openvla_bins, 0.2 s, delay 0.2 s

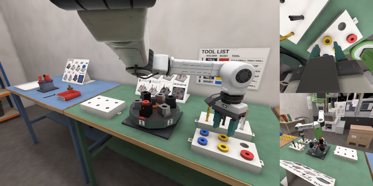R 332 142 513, 3 93 36, 40 32 -86, 48. Base. Camera 415, -4 -93 -36

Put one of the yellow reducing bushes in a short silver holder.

129 129 128 128 128 128 131 128 128 128
